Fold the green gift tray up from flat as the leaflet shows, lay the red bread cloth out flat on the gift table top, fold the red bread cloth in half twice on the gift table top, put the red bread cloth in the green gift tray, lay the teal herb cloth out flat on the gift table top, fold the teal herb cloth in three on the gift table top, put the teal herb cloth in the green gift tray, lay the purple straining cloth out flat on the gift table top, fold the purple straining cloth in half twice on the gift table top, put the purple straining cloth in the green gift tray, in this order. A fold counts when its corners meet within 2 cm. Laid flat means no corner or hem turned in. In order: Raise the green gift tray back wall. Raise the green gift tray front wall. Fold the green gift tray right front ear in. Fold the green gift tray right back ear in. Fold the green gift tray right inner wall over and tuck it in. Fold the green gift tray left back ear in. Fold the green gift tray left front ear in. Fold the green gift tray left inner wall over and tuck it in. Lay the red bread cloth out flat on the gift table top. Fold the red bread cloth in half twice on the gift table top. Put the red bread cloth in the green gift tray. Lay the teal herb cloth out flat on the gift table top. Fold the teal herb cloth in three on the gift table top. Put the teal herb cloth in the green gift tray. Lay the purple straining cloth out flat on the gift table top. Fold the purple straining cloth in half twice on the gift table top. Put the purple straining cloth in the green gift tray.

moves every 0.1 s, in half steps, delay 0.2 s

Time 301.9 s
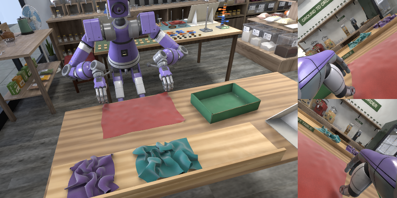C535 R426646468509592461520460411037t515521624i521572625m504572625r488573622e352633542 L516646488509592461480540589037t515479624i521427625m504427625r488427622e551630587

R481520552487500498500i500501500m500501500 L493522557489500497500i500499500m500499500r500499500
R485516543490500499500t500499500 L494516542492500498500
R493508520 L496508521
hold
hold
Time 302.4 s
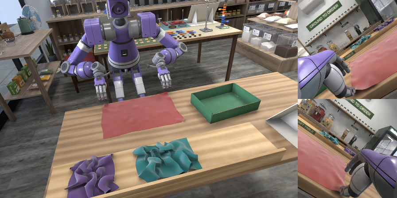C535 R422650481511586451519450416040t515519624i521574625m504574625r487575622e344632558 L514650502511587451481550585039t515480624i521426625m504426625r488425622e552629604

hold
hold
hold
hold
hold
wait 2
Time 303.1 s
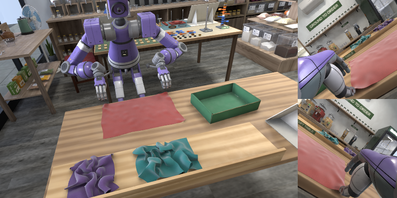C535 R422651481511586451519450416040t515519624i521574625m504574625r487575622e344632558 L514651502511587452481550585039t515480624i521426625m504426625r488425622e552629605

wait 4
R498516504 L499516503
R497534506 L498534504
R495540507 L499540505
R495538507 L499538505
R497532506 L498534504
R499528503e500502509 L499528503e492506507
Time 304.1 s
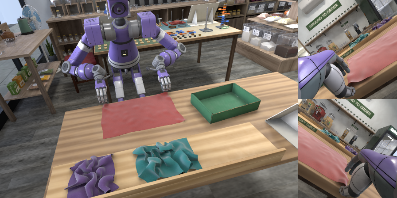C535 R421656482511587451519450416040t515519624i521574625m504574625r487575622e344633562 L514656502511587451481550585039t515480624i521426625m504426625r488425622e551630607

R499526503 L499526503e494504506
R499526503 L498526504498500501500e493506508
R498518508495500499500 L498518508493498500500
R496508514489500497500 L496508514489500497500
R496508516488500495500 L497508518489500497500
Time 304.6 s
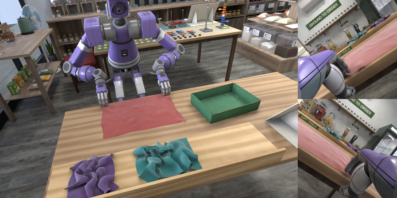C535 R421664483511586450519449416040t515519624i521574625m504575625r487575622e344635565 L514664503511586450481551584040t515480624i521426626m504425625r488425622e548632610

R496506516486500496500 L497508518486500496500
R496506516487500498500 L497506518486500496500m500502500
R496506516487500498500m500497500 L495506519487500498500m500503500
R496506516486500496500 L497506518487500498500i500502500
R496506516486500496500 L497508518487500498500
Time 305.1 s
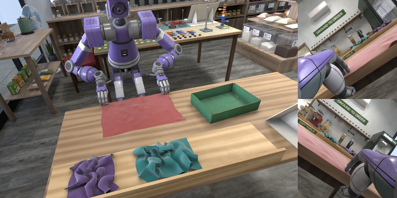C535 R419665487514579440518439423041t515519624i521575625m504576626r487575622e344636574 L513665508514579440483561577041t515480624i521425626m504424625r488425622e544634618

R497506511i500499500m500497499 L497506511492500498500
R500504504 Lm501503499
Ri500498500 Li500503499
Lm500503499
Lm500503500
hold
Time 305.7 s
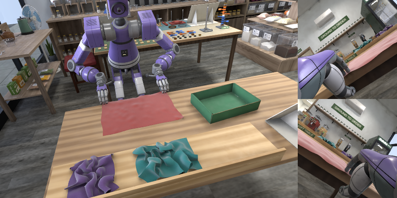C535 R419666489515574434516433428041t515519624i521575626m504575625r487575622e346637581 L512666510515574434484567572040t515480624i521426625m504425625r488425622e540635623

hold
Rm500497499
R500502500t500503500i500495500m500495500r500497500 Lt500497500i500503500m500505500r500503500
R501500497i500497500m500499500r500494500 L502500499i500501500m500502499r500506500
R500498496t501508499i500495499m500498500 L502498496t501492499i500503500m500503499
R500496496t500504500i500494500m500495500r500496500 L501496495t500496500i500504500m500500499
R501494495t500503500r500495500 L501494495t500496500i500507500r500505500
R501494495t500502501i500495500m500495500 L501494495t500498500i500504500
R501494495t500506501i500493500m500495500r500494500 L500494493t500497500i500506500r500505500
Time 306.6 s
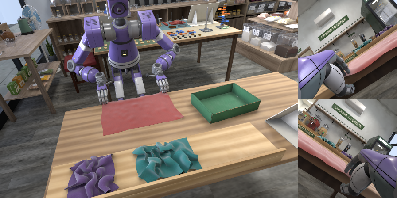C535 R419665489515574435517433428030t515525624i521570626m504571625r488568622e345637580 L512665510515574434484567572031t515474624i521429625m504427625r488431622e541635623

R500494493t500504500i500493500m500495500r500495500 L500494493t500497500r500505500
R501494495t500505500i500494500m500495500r500494500 L501494495t500494500i500507500r500505500
R501494495t500506500i500493500m500495500 L501494497t500497500i500504500r500505500
R502494496503500501500i500493500m500495500r500494500 L501492497503500501500t500497500i500504500r500505500
R501492497t500505500i500493500m500495500r500494500 L501492497t500497500i500505500r500505500
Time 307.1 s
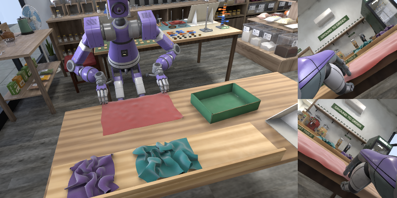C535 R419663487515574435516433428018t515530625i521562626m504564625r487561622e345637579 L513664508515574435484567572024t515470624i521437625m504426625r488438622e541635621

R501492497t500506500i500492499m500495500r500494500 L501494497503500501500r500505500
Rt500506500i500492499m500495500r500494499 Lt500497500i500505500r500505500
Rt500506500i500493499m500494500r500494499 Lt500497500i500505500r500505500
Rt500507499i500494498m500494499r500495500 Lt500497500i500505500r500505500
Rt500508499m500494499 Lt500496500i500505499r500505500
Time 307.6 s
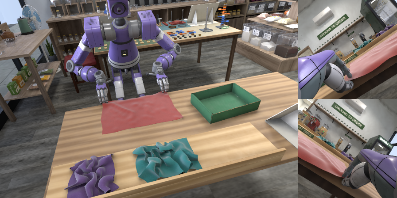C535 R420662486515575436517434427001t515538625i521553626m504556626r487552622e345636577 L513662507514576436483566574016t515465624i521444625m504426625r488446622e543634620

Rt500504498i500498499m500493499 Li500506499r500504500
Rm500493499 L500500500t500496500
Rt500511496i499495498m500497498 Lt500495500i500505499
Rt501518495i499494498m501498498 Lt500494500
Rt502523493i499491497m501497497 Lt500492499
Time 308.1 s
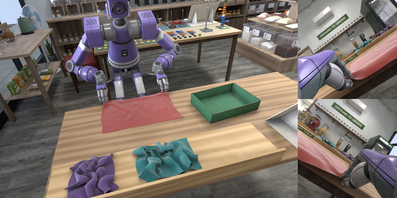C535 R420662486515575436517434427000t515535626i521547625m504550626r487547622e345636577 L513662508514575436483566574010t515463625i522449626m504426625r488453622e543634620

Lt500494498i499504499r500491500
Rt501521493i498490496 Lt501488496i498507497m500502500
Lt502483494i498510496m500504500r500493500
Lt503481493i499511496
Li499510496
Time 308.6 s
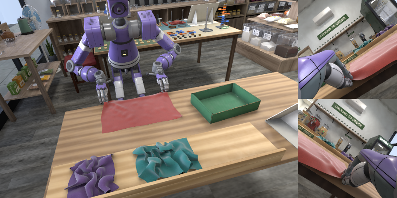C535 R420662486515575436517434427000t516540625i523549625m504551625r487547622e345636577 L513662508514576436483566574008t514461625i521450626m504426625r488447622e543634620

Lt504483494i499510496m500502499
Li498510496r500501500
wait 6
R502494499503500501500 L501492497
R503486498 L500486496502500499500
R504484495503500501500 L500482496503500501500
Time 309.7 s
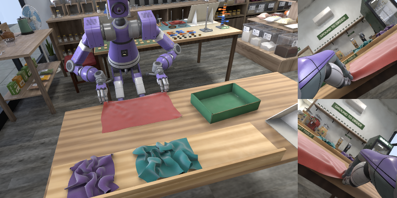C535 R420662487515575436517434427000t514541625i521550625m504550625r487547622e345636577 L513662508514576436483566574001t511457624i521451625m504431624r488446622e543634620

R503482494503500501500e495494480 L499482494503500501500
R505474485505500501500e495492464 L503476485505500501500
R508468474510500501500 L506470474510500501500
R510466469513500502500 L507466468513500502500e526490448
R507470473511500503500 L505468472511500503500e521490451
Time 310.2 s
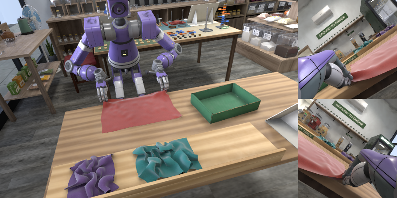C535 R421657485514577438517437425000t514541625i521550625m504550625r487547622e344635572 L513657506514577438483564575001t511457624i521451625m504431624r488446622e545634617

R504480484 L502480483e513494470
L501494495503500501500e503498489
Le499500498
L500498500
hold
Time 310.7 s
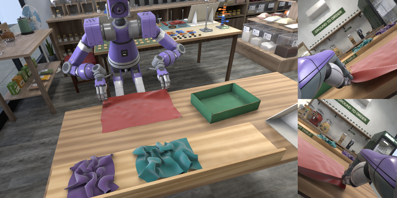C535 R422651480513582444518442420000t514541625i521550625m504550625r487547622e345634562 L514651500513582444482557580001t511457624i521451625m504431624r488446622e549632607

hold
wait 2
R502486483507500500500 L504486484505500501500
R506472467513500502500 L509472467511500503500
R508464458514500504500 L511466459514500504500
R509464463514500504500 L510466462514500504500
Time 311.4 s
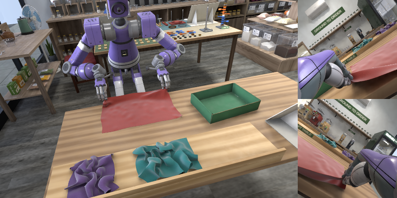C535 R422650479513583445518444419000t514541625i521550625m504550625r487547622e345634560 L514650499512583445482556581001t511457624i521451625m504431624r488446622e550632606

R509462463514500504500 L509462463514500504500
R508466461514500504500 L509464463514500504500
R509470456518500503500 L512470456518500503500
R511474450521500504500 L513474451521500504500e501480426
R512476449522500506500 L512476449521500504500e499478425
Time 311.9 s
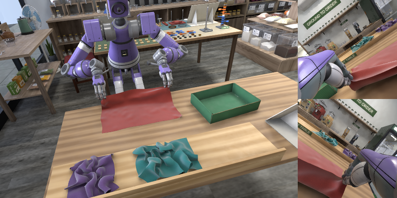C535 R424641468510589456520455413000t514541625i521550625m504550625r487547622e350632544 L517641489510590456480545587001t511457624i521451625m504431624r488446622e552629590

R512478449524500505500 L511480450522500506500
R510492453523500503500 L510492453524500505500
R508504454521500504500 L511504455522500506500
R510512453522500506500 L511512455521500504500
R511514455522500506500e538478458 L511514455521500504500
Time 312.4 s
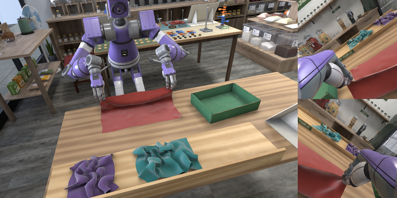C535 R427636456506597476521475405000t514541625i521550625m504551625r487547622e361627527 L520636476506597476479524595000t511456624i521451625m504431624r488446622e550624570

R511520459518500503500 L508518458519500505500
R509526463515500503500 L509522463516500504500
R508528466514500504500 L508526466514500504500
R507528464514500504500 L509528463514500504500
R509528463514500504500 L509530463514500504500
